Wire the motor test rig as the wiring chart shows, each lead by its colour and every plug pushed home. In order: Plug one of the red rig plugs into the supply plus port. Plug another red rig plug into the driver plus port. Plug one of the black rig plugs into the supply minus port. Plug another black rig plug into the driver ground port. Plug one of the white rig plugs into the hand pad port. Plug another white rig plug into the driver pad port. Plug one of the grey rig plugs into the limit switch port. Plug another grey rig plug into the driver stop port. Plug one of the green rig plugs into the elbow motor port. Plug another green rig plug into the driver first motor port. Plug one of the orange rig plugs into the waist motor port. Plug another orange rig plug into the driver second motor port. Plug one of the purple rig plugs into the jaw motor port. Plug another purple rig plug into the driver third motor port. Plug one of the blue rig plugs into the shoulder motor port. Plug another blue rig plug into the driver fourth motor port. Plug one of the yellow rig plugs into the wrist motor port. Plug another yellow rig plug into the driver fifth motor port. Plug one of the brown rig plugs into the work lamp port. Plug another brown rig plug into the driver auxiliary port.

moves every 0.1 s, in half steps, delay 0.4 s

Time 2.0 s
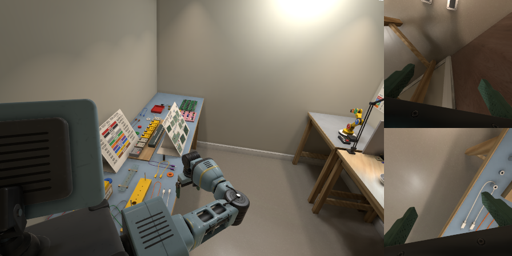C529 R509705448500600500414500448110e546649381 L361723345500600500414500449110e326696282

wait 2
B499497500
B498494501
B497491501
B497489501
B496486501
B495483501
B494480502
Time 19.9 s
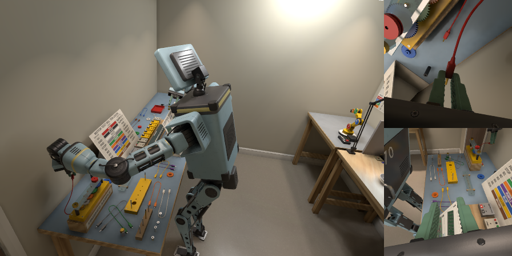C529 R472648597481553417402482511030e548651664 L356695461495596529414510450011e432652421

R475470490497504498500 L495442482518430488500
R474472492497506498500 L495444482517432490500
R474470492496506499500 L495444482517432490500
R474470492496504499500 L495442479517430490500
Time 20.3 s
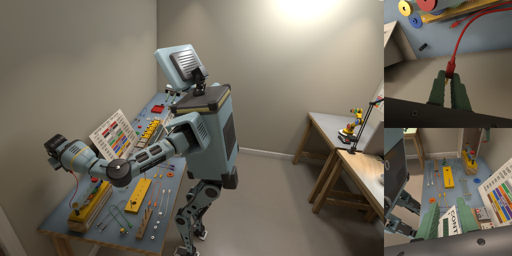C529 R467641595479550416403483515030e539653664 L355683457484592536451524416011e435648415

R474470492496504499500 L495442479517430490500
R474470492496504499500 L495442479519430491500
R474470492497504498500 L496442478519432491500
R475470490497504498500 L498442482517434490500e502478494
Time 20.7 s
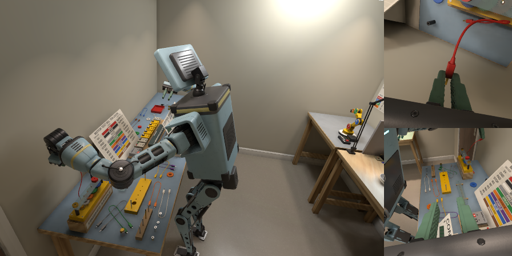C529 R461635593476548415403485519030e531653663 L354670453473589536500537407011e438645410

R473468490496506499500 L501444491516438492500e500478497
R470466491496506499500 L505442506517446497500
R465462490494506498500 L513440531518460503500
R462456488494506498500 L518436557516476509500
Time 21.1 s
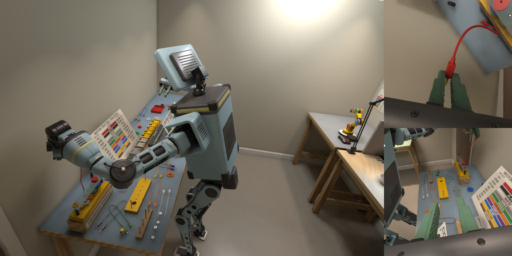C529 R456628591475546415403487521030e523651662 L353658448462587530547547425011e440641408

R459452486494506498500 L524434581514490515500
R456450486494508498500 L528432596513498519500
R456450486494508498500 L530432600513500519500
R456448486494508498500 L530432600513500519500
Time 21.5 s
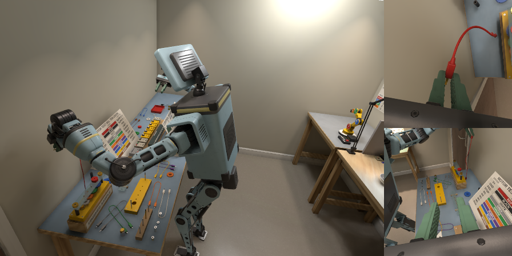C529 R449620589472543414404489526030e514648660 L355645452452584526570554453011e439639408

R456448486492508497500 L530432600513502519500
R456450486492508497500 L531432598512502521500e468488541
R457450484494508498500 L531430598512500521500e466484545
R457448484494508498500 L531430598515500520500
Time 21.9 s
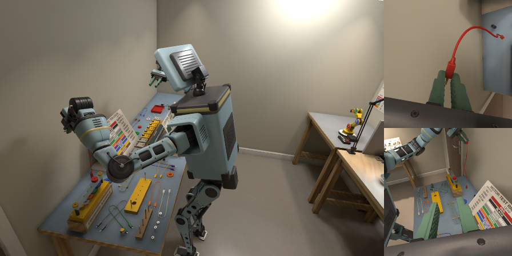C529 R439609586468540414405492531030e504642656 L361630472441574532563567461011e434639414

R456450486494508498500 L531432598513500519500
R456448486494508498500 L531430598512500521500
R456450486494508498500 L531432598512502521500
R456448486493508500500 L531432598513502519500
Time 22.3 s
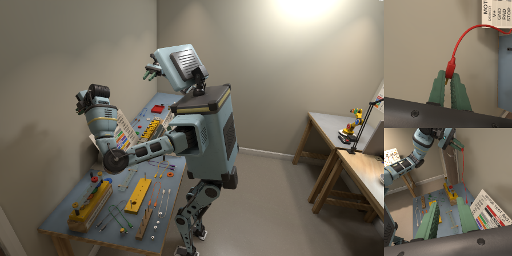C529 R430599583464536414407495537030e495635651 L367616494431561538552579467011e427636424

R456450486492508497500 L532430596515500520500e477466577
R456450486492508497500 L534430597514500522500e482462578
R456448486494508498500 L534430597512500521500e486460583
R456452486494508498500 L531432598512500521500e491462586
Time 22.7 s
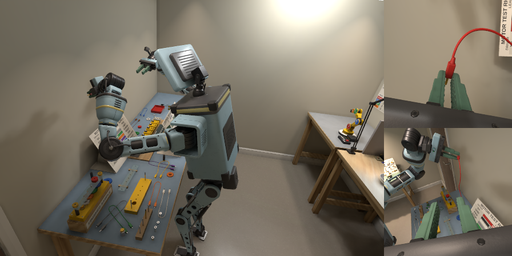C529 R420587580460533414409499542030e487627645 L374601515423546544539589475011e419631440

R456448486494508498500 L534428597514500522500e497458584
R458450487494508498500 L534432595512502521500
R460454487494508498500 L532438586512502518500
R466460489494508498500 L527444573511500515500
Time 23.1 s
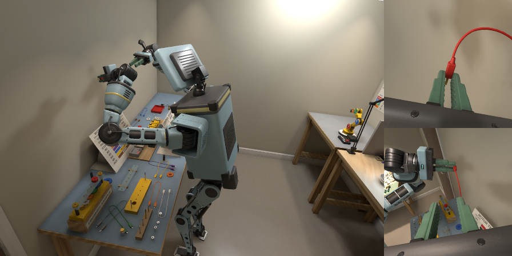C529 R410577577456530415411503546030e481617638 L381586536417530547525595484011e416622458

R476472493 L521460554508500513500
R483482496497504500500 L512476535504500508500e507482525
R492492497 L504490515502500504500
L500496503
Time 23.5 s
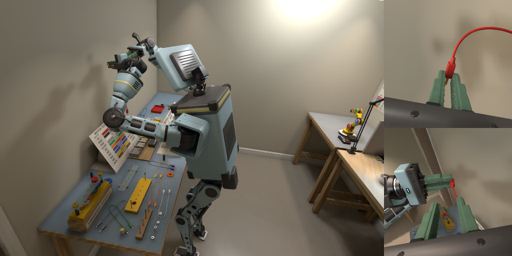C529 R402566574453527416414507551030e477608630 L388571555414513549511599493011e417614475

hold
hold
hold
hold
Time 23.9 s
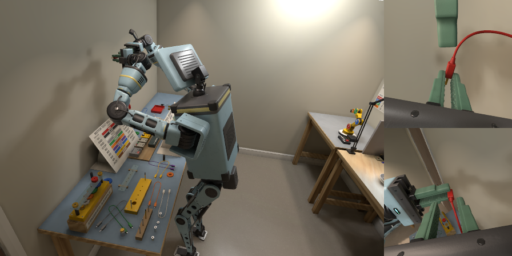C529 R399563573451525417415508552030e477606627 L390567562413507549506600496011e418612479

R499500502
R497498500 L498500499
hold
R500500500
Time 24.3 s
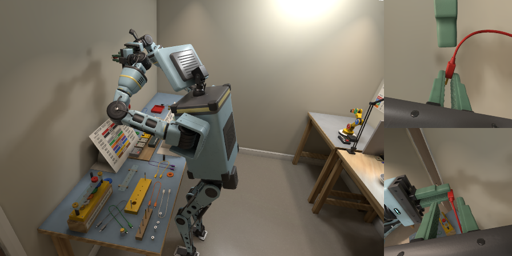C529 R399563573451525417415508553030e477606628 L390567562413508549506600496011e418612478

hold
hold
hold
hold
